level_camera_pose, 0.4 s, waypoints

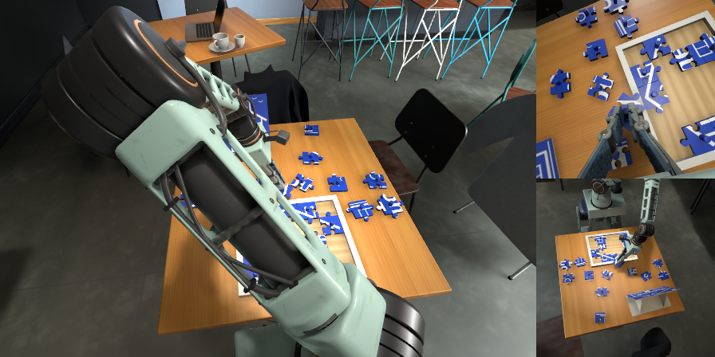R 30 579 489, 40 92 3, 3 1 -100, 11. Base. Camera 663, 0 76 65, 100 0 0
R507645372540592503503501400011 B500500500

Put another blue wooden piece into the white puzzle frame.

R501645357535591479451500413000
